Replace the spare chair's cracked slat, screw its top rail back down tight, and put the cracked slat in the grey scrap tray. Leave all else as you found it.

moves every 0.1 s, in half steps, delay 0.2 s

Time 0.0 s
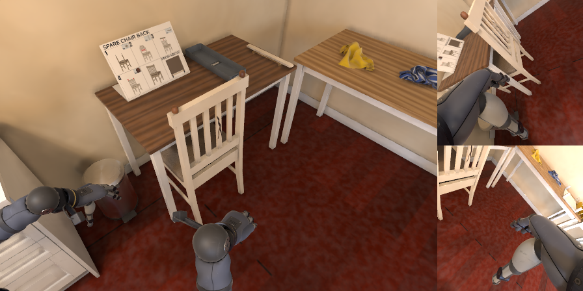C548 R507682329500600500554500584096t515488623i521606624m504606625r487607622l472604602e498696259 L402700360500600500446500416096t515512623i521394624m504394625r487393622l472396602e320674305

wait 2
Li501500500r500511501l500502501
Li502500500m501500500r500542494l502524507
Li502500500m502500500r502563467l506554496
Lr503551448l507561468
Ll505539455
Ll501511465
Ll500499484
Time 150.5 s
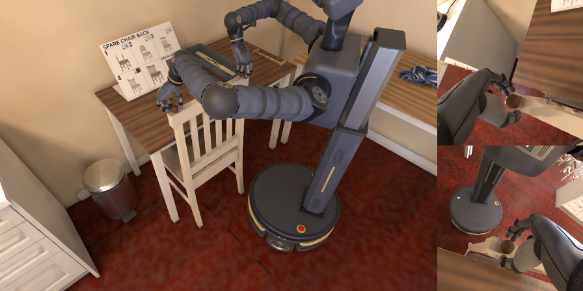C548 R525671520486598513570519431037t515520624i524573625m506573625r490540566l479539560e564626586 L453672458520598504596479518038t515480624i524426626m506427625r490460566l479460559e500605387

R502500504500386500500e469454461 L504502496498390498500
R500500504502384500500e481418459 L504502496500390498500
R498500504502384502500e489422460 L506500498500388498500
R498500504502386500500e491456472 L508500498500388498500
R498498504500394500500e495474482 L506500500498398500500
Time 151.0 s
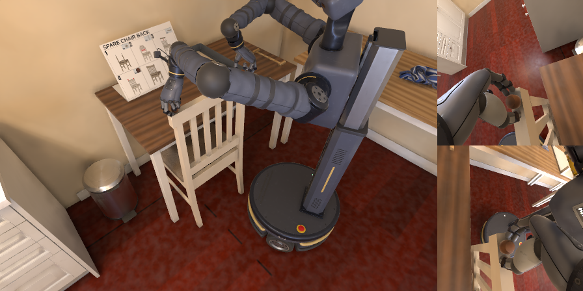C548 R525672521480598496596520520037t515520624i524573625m506573625r490540566l479539560e557617578 L454672458508598519542479589038t515480624i524426626m506427625r490460566l479460559e497602400

R498498502500434498500 L502500502498436500500
R500500500
R502500498500496500500
L500498500
hold
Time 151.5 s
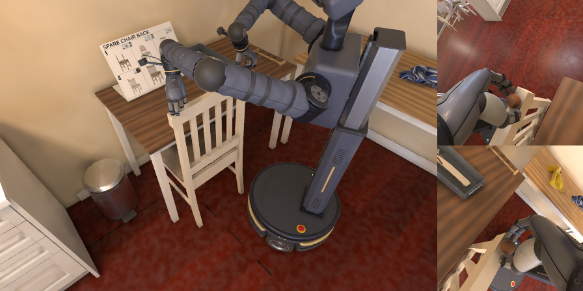C548 R525671521487598486567519572037t515520624i524573625m506573625r490540566l479539560e555610574 L454672458497598520484480597038t515480624i524426626m506427625r490460566l479460559e495604409

Rt500503500i500496500m500495500 Lt500496500i500505500m500504500
R500500500500502500500t500511500i500488500m500488500 Lt500488500i500513500m500512500
R500500500500504500500t500511500m500488500 L500500500500502500500
R502500500500506500500t500510500i500495500m500494500 L500500500500506500500t500497499i500502499m500501499
R500500498500510500500t500503499m500497498 L498500502500510500500t500491497i499503498m500501498r500499498l500500499
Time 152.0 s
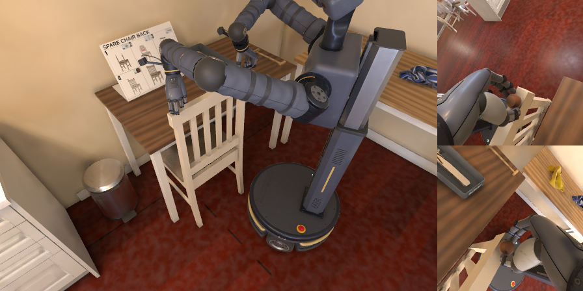C548 R526671521487598486567519571025t515526625i524565626m506566626r490540566l479539560e556610574 L454671458497598520485480597025t515474625i524434626m506434626r490460566l479460559e495604409

R500502498500518500500t501510497i499496498m500495497r500500498l500500498 L498500502500518500500t501484495i498506497m500504497r500500497l500500497
R502502498500532500500t502517494i498491497m500490495r500500497 L500500500502530500500t501485496m500506498r500500497
R502500498500566500500t502518495l501500497e506494504 L498500500502562500500i499509498m500507498r500500497e507492476
R502498496500598500500t502519494i498491497m499489496r500500497 L498500500500594500500r500500497l501499498
R502498496500612502500r500500497l501500498e521496519 L498498502500608500500r500500497l501499498
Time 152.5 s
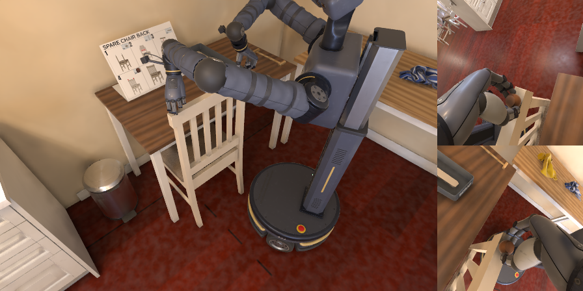C548 R526672521484598489581519555023t515527624i524565625m506565625r490540564l479539558e555611574 L454672458501598520505479598024t516472624i524433625m506433625r490460563l479460557e495603408

R500500496500614500500t502519495r500500497l500500498e529494525 L496498502500612500500t500487497i499507498m500506498r500500497l501499498e514502442
R500498496500614500500r500500497l500500498 L498498504502612500500r500500497l500500498
R498498496500616502500e543492535 L500498504502610500500l500500498e514516436
R498500498500616502500i499491498r500501497l500501498e551484534 L500498504500610500500t501485496i499508498r500499498l500500498
R496500498498614502500 L500498504500610500500t501484495m500508497
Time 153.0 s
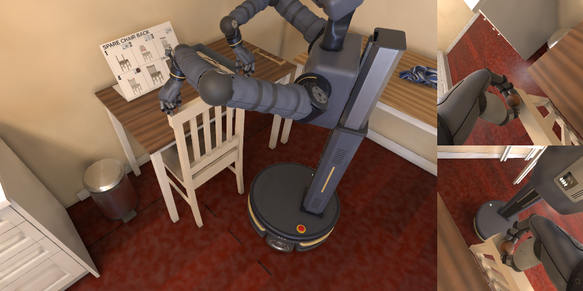C548 R526672520483598510588520457023t515527624i524564625m506565625r491540560l479540555e561610579 L454671458518598510586479547024t515472624i524434625m506434625r490460559l479459553e498604394

R496500500498612500500e557480528 L500500504502608500500t501488497i499506498m500505498r500499498l500499499e510532450
R496500502500610500500r499501498l500501498 L502498506502606500500i499507498m500506498r499499499l500499499
R498502502500608502500e556460510 L502498506500604500500t501485496m500507498r499499499
R498502502500606502500 L502498504500602500500t501486496m500506498r499499499
R498500502500602500500r500502499e546438485 L504498504502600500500t502484496m500507498r500498499e490548492
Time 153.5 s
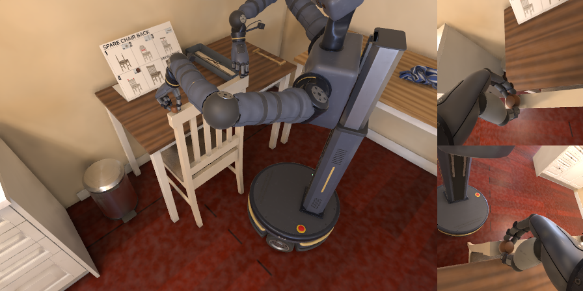C548 R525672520502598520495520402023t515527624i524564626m505565625r490541556l478541552e579602587 L454671458517598488580479443024t515473624i524435625m506434625r490458557l478458551e501613379

R500500504500600500500 L504498504502600500500t502482495i498508498m500508497e482554505
R500502504502600500500 L504500502500598500500
R500502502502598500500e521394411 L504500500500594500500
R500502502500594500500e512386378 L504500500500592500500
R500502504500592500500 L504498500500590500500
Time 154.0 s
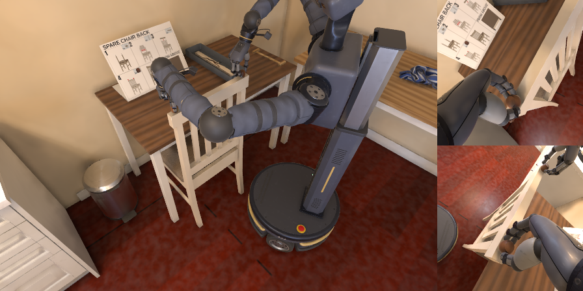C548 R525672520516598511422519440023t514527624i524564626m505565626r490543556l478541551e587586581 L454671458502598480512480403023t516473624i524435625m506435625r490457556l478458551e498622379

R502500504502588498500e500428374 L504498500498586500500
R502500504502588498500e493458402 L504500500498586500500
R502502506502596498500e484482438 L504500502498594500500
R504502506502604498500e469504479 L504500502498600500500e482494561
R504502506502610498500e454522513 L504500500496606500500t499482494
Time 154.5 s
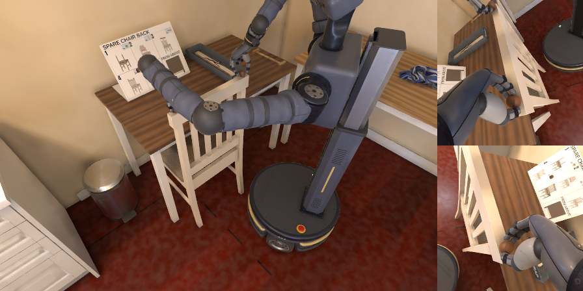C548 R525672521519598495404520520023t514527624i524564626m505565626r490543556l478541551e589564550 L454671458486598486436480426023t517473624i524435625m506435625r490457556l478458551e493625389

R504502504500614500500e439538532 L502500500496610502500
R504502504500616500500e429552542 L502500500498612500500e492486552
R504502502500616498500e427560542 L500500498498612500500e497470544
R504502500500616498500e435556528 L500500498496612502500e501470534
R504502500500604498500 L500500500496602502500t497482495i499508498m500507498e503474522
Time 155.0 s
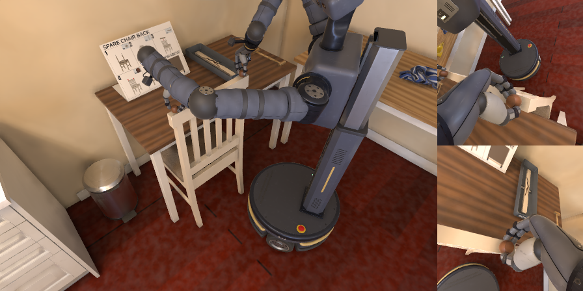C548 R525672521503598481480519596023t514527624i524564626m505565626r490543556l478541551e573573555 L454671458481598507405480525023t517473624i524434625m506434625r490457556l478458551e489622405

R504502500500562498500 L500500500496562500500
Rt504519494i498490497m501490496
L502500502498504502500
R500500500498500500500
hold
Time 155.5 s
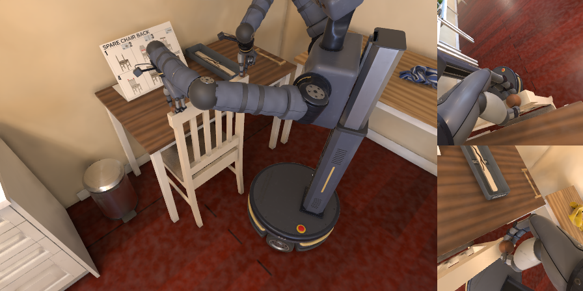C548 R526672521494598482528519594023t515526624i524564625m506564625r490543556l478541551e567577554 L454671458486598514428480566023t516472624i524434625m506434625r490457556l478458551e489618408

hold
L500500502500500500500
hold
hold
hold
hold
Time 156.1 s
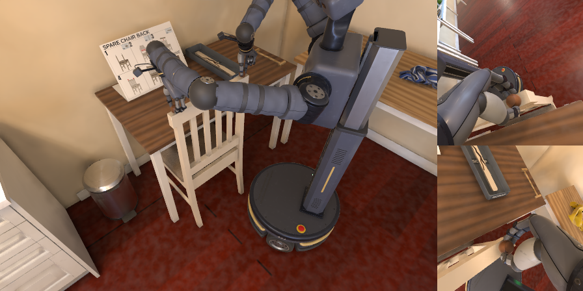C548 R526672521494598482528519594023t515527624i524564626m507565625r490543556l478541551e567577554 L454671458486598515428480566023t516472624i524434625m506434625r490457556l478458551e489619408

R500502500498498500500t502511497i499495498m500495498 L502500500498498502500t499491498i499505499m500504499
R500502500498494500500t500501500i500499500m500499500 L502500500498492502500t500499500i500501500m500501500
R498502500498480500500t500499500i500501500m500501500 L502500502498480502500t500501500i500498500m500498500
R498502500500462500500t500498500i500503500m500503500 L502502502498462502500t500502500i500497500m500497500
R498502500500430500500t500497500i500504500m500504500 L502500502498432500500t500503500i500496500m500496500
R496500500500400500500t500494500i500508500m500507500r500499502l500499502e527506541 L502500502498404500500t500506500i500495500m500495500r500501502l500501501e501504482
R496500498500388500500i499506500r500498504 L500498502500392500500r500503503l501502503
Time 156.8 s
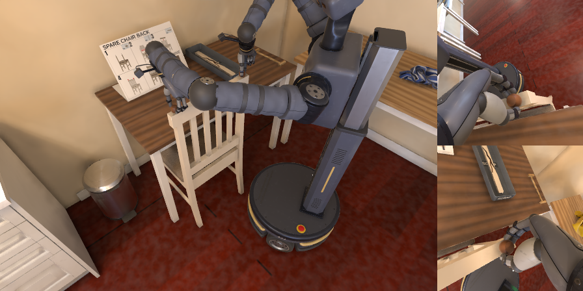C548 R525672521497598480513520597027t515525624i524566626m507567626r490543556l478541551e568578556 L454672459483598512419479554027t516474625i524431626m506432625r490457556l478458551e489619408

R498498498500386500500t500498500l500498505 L502498504500390500500t499503500r500504505l501502505e507500460
R500500498500386500500r500499506l500499503e542530571 L500500502500388500500r500501506l500501504
R500500498500386502500r500499505 L498500502500388500500m501500500r500500505
R500498496498388500500r500500504l501500502e542546571 L498500502500390500500l500500502e518494437
R500500496500390500500r500500502 L498500502500394500500r500500502
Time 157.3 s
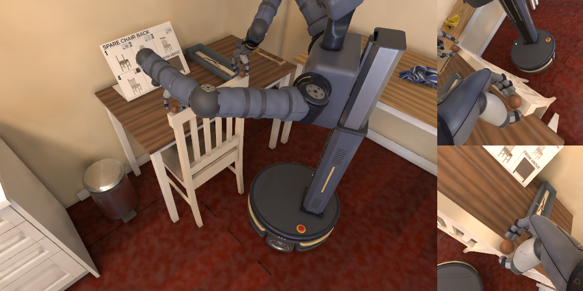C548 R525672521517598489418520553039t515520624i523574626m507574626r490541562l478539556e579585575 L454671459482598490414479453038t515480625i524427626m506427625r490460562l478460556e492620396

R500500496500396502500i500499500r500500502 L498500502502400502500r500500502l500500502
R500500496500402500500l500500502 L498500500502406502500r500500502e526486447
R500500498500404500500e503580548 L498498500500408500500l500500502
R502500498498404500500r500500501l500500502e490610550 L498500498500408500500l501500501
R502502502498404500500e477622539 L496502500500406502500
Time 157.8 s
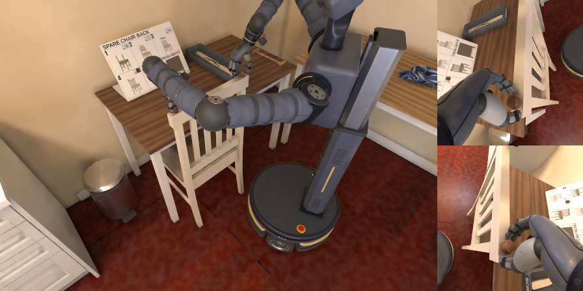C548 R525672520518598509410520460038t515520624i523573626m507574626r490540565l479539558e584601590 L454671459498598480489480403038t515480625i524426626m507427625r490460566l478460558e498616382

R502502500500400500500e467606519 L496500500500402500500
R504500498500396500500 L498500498500400500500
R504498496500396500500 L498500496500400500500
R504498498500396500500 L498498496500400500500e500480514
R504500500500392500500 L500500496500396500500e491496520
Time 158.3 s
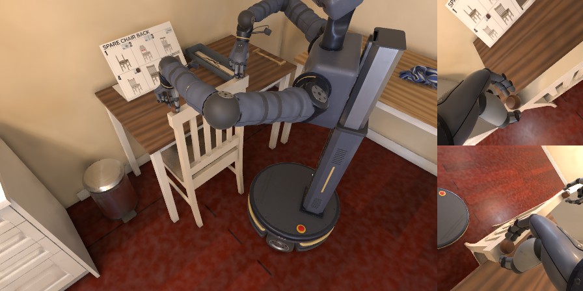C548 R525672520507598519470520407038t515520624i523573626m507574626r490540566l479539560e578623595 L454672459513598484564479426038t515480625i524426626m507427625r490460566l479460559e502610379

R504502502500388500500 L498500496500390500500
R504502502500384500500e445500462 L498500496500388500500
R502502502500384500500e449488460 L500500498498388500500
R502500504502386500500 L504500498498388500500
R500500504502386502500e463472461 L504500498500388498500e486484566
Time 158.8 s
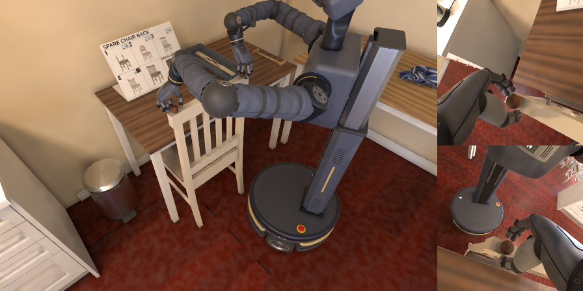C548 R526672520486598513573519434038t515520624i523573626m507574626r490540566l479539560e562627585 L453672458520598505595480523038t515480625i524426626m507427625r490460566l479460559e499604390

R498500504500384502500e477422457 L504500498500388498500
R500500504502384500500e489410460 L506500498498388498500
R500500504502386500500e489448468 L508500498498388498500
R498500504500388500500e493474480 L506498500500390500500
R498500504500420500500 L502500502500422500500
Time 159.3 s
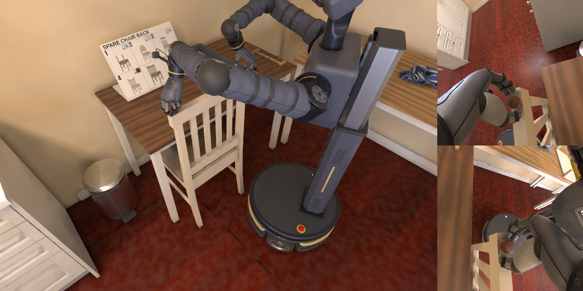C548 R526672520480598495595520524038t515520624i523573626m507574626r490540566l479539560e556615576 L454672458507598519536479591038t515480625i524426626m507427625r490460566l479460559e497601403

R500500502502466500500 L502500502500468498500
L502500500500494498500
hold
Rt500502500i500498500m500497500 Lt500497500i499503500m500502500
R500500500t500510500i500489500m500489500 Lt500489500i499511500m500510500
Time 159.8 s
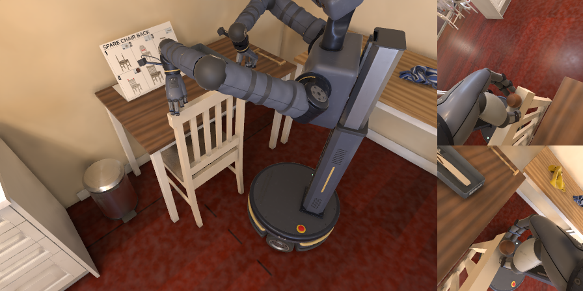C548 R526672521486598486566520572038t515520624i523573626m507574626r490540566l479539560e555611574 L454671458497598520482480596038t515480625i524426626m507427625r490460566l479460559e495603410

R500500500498502500500t500512500i500488500m500487500 L500500498500502502500t500488500i500513500m500512500
R500498498498506500500t500503500i500499500m500498500 L500500498500506502500t500495499i500503499m500502499r500500499
R502498498500508500500t501506498i499498499m500498498r500500499l500500499 L500500500500508500500t501490497i499503498m499502498r500500497l500500498
R502500498500514500500t501513496i499494497m499495496r500500497l500500497 L498500500500514500500t502482494i498505497m499505497
R502500498500526500500t502518494i499490497m499492496l501500497e502494500 L500498500500524500500t502482494i499508498m499507497r500500497l501500497
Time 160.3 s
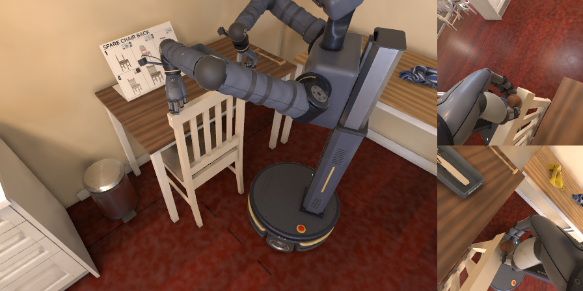C548 R526672521486598486569520570026t515526625i524567626m507567627r490540566l479539560e555612574 L454671458496598520485480597026t515474625i524433626m507433625r490460566l479460559e495603409

R502500498500556500500r500500497 L500498498500554500500t501482495i499509498m500508498r500500497
R502498498500590500500t503518495i498490498m500492498r500500497l501501498e510496510 L498498498500588500500m500508497r500500497l501499498e509490466
R502498498500608500500i498490497l501500498 L496498500500606500500i499510498r500500497l500500498
R502498496500614500500r500500497l500500498e527496525 L496498502500610500500i499509498r500500497l500500498
R500500496500616500500r500500497l500500498e535492529 L496500502500610500500e514506438
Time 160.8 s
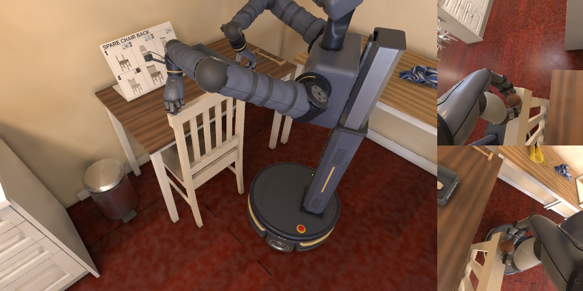C548 R526672520481598493592520535023t514527624i524566625m506565625r490540562l479540556e556611575 L454672458505598520525480595023t516472624i524434625m506434625r490460561l479460556e496602405

R498500496500616500500 L496498504502610500500r500499497l500499498
R498498498498614502500t503519495r500501497l500501498e549490537 L498498504502612500500e514520436
R498498498498614502500 L498498506500612500500
R498498500500614502500e559476530 L500498506500610500500t501481494r499499499l500499499
R498498500500612500500r499501499l500501499 L500498504502606500500
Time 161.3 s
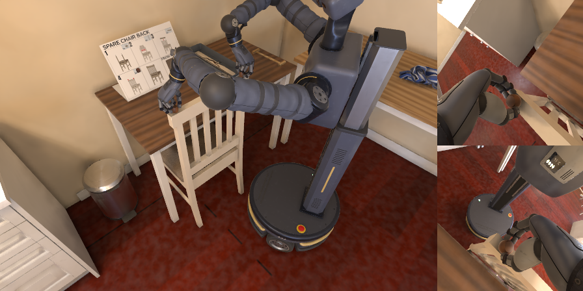C548 R525672520486598513574520436023t514527624i524565625m506565625r490540558l479540553e565609582 L454672458520598505594479525023t515472624i524434625m506434625r490459557l479459552e500604388

R498500500500608502500e559462516 L502498504502604500500e507532466
R498500500500606502500 L502500504500604500500r500498499l500500499
R498500502500604502500t505519494r500501499e550442490 L502500504500602500500e492546488
R498500502500602502500 L502500504502598500500e484558498
R498500502500600502500 L504498502502596500500
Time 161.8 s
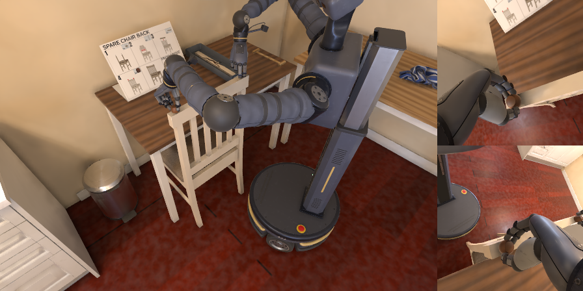C548 R525672520504598520482520404023t513527624i524565625m506565625r490542557l478542551e580601588 L453672458515598486572479434023t515472624i524434625m506434625r490458556l478458551e501613378

R500500502500598500500e524400427 L504498502500596500500
R500500502500596500500 L504498502500594500500
R500500500502596500500e510390368 L504498500500594498500
R502500500502596500500 L504498498498594498500m501506498
R502500502502596500500e498432364 L504498498498596500500
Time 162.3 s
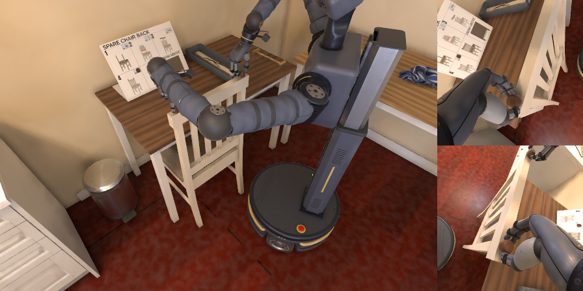C548 R525672521518598507411520458023t514527624i524565625m506565625r490542556l478542551e588577573 L453671458498598480493480402023t516472624i524434625m506435624r490457556l478458551e497623381

R502500502502600500500e487468416 L504498498498598500500e480498557
R504500502502604500500e473500473 L504500498498602498500e482492561
R504500502500608500500e456520511 L504500498498606498500
R504500500500612498500e441536530 L502500498498610500500
R504500500502616498500e429552540 L502500496498612500500e492492550
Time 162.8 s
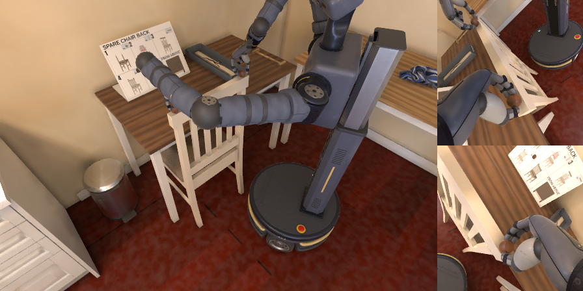C548 R525672521517598490414520547023t514527624i524565625m506565625r490542556l478542551e587564547 L454671458483598489418480446023t515471624i524434626m507434625r490457556l478458551e491624395

R504500498500616498500e427562542 L500502494498612500500e497478540
R502500498500614500500e437556530 L500502494498612500500e501470530
R502500498500602498500 L500502494498600500500
R500500496500562498500 L500502496498560498500
hold
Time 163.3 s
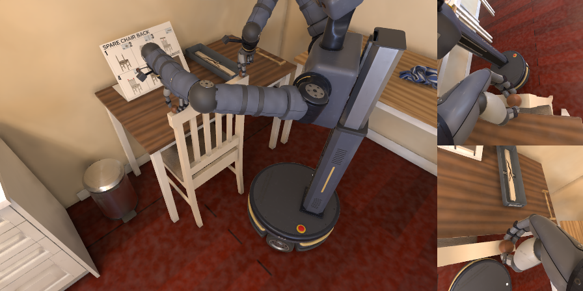C548 R526672521497598480510520597023t514527624i524565625m506565625r490542556l478542551e568577555 L454671458482598511417479552023t515471624i524434626m507434625r490457556l478458551e489620407

R500500498500502500500 L500502498500502500500
hold
hold
hold
Rt505518495m500493497 Lt502484495i498509497
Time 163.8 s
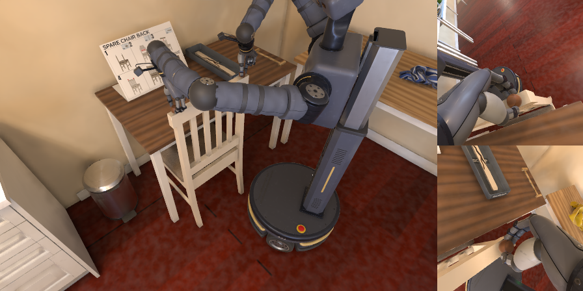C548 R526672521494598482528519594023t515527624i524566625m506565625r490542556l478542551e567577554 L454671458485598514428480566023t514471624i524434626m507434625r490457556l478458551e489620408

R498500500500498500500t502509498i499495499m500497499 L500500498500498500500t501492498i499504499m500503499
R498500500498494500500t499500500i500501500m500501500 L500500498500492500500t500501500i500499500m500499500
R498498500498480500500t500498500i500502500m500502500 L500500500500480500500t500501500i500498500m500498500e502494500
R498498500500462500500t500497500i500503500m500503500 L500500500500464500500t500502500i500497500m500497500
R498500500500430500500t500496500i500503500m500504500 L502500502500432500500t501503500i500496500m500496500
R496500500500400500500t500495500i500505500m500506500r500499502l500499501 L502502504500404500500t501506500i500495500m500495500r500502502l500501502e501510480
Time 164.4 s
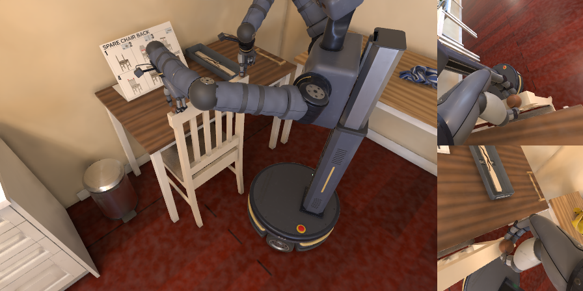C548 R525672521497598480513520597028t515525624i524568625m506568625r490542556l478542551e568578556 L454671458483598511418480554027t514474624i524432625m507432625r490457556l478458551e489619408

R496500498500388500500i500503500r500499504l501497503 L500500504500390500500r500501504l500501503
R498502498500386500500i500502500r500497505l501498505e536522563 L500500506500388500500r500502507l501503504e507500458
R498502498500386500500r500499506l500500504 L500500504502388500500l501501505
R500498496500386502500l500500503e544538571 L498498502502390500500r500500504e516496439
R500498496498388502500r500501503 L498498502502392500500r500500502l500500503
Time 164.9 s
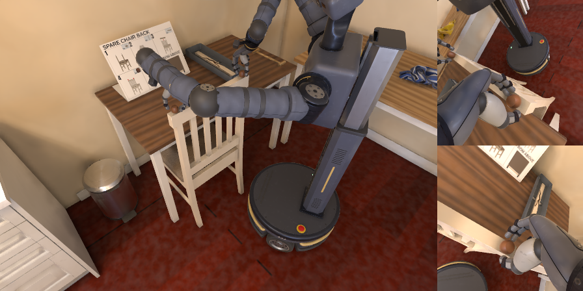C548 R525672521516598488424520561038t514520624i524573625m506573625r490540562l479539556e576583571 L454672458481598491410480461038t514480624i524427625m507427625r490459562l479461555e491621399

R500500496500390500500r500500502l500500502e538548565 L498498504500394502500r500500502
R502502498500396500500r500500502l500500502 L496498504500398502500l500500502
R502500496500400500500 L496500502502404502500r500500502e525484451
R500500496500404500500e504582550 L498500500502408502500r500501501
R500498498498404500500e488612550 L498498500502408500500
